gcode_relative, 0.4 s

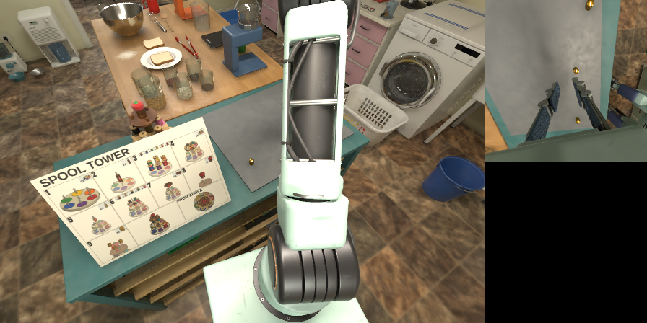R 520 -270 139, -1 1 -100, -92 -39 0, 33. Base. Head -18 54. Camera -11 113 697, 56 -18 -81, -30 -95 0

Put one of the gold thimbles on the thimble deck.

G91 G1 X-17.3 Y-89.1 Z-25.4 A-0.2 B-0.1 C13.1 S32.8
